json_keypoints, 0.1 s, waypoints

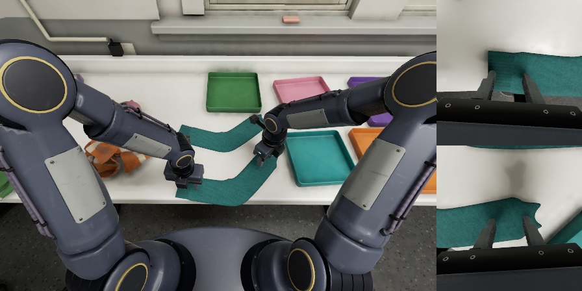R 422 -170 27, 0 0 -100, 68 -73 0, 46. L 321 102 26, 0 0 -100, -13 -99 0, 46. Base. Head 0 56. Camera 44 0 682, 56 0 -83, 0 -100 0
{"right": {"points": [422.2, -170.3, 147.0, 399.5, -145.9, 27.0, 444.7, -194.0, 26.9]}, "left": {"points": [320.4, 101.5, 145.7, 316.5, 69.3, 25.6, 325.1, 134.5, 25.8]}, "base": [0.0, 0.0, 0.000], "head": [0.001, 0.979]}

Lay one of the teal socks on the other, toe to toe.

{"right": {"points": [421.9, -170.3, 139.0, 399.6, -145.9, 19.0, 444.6, -194.1, 18.9]}, "left": {"points": [321.1, 101.5, 137.7, 316.6, 69.3, 17.6, 325.1, 134.4, 17.8]}, "base": [0.3, -0.7, 0.000], "head": [-0.014, 0.972]}
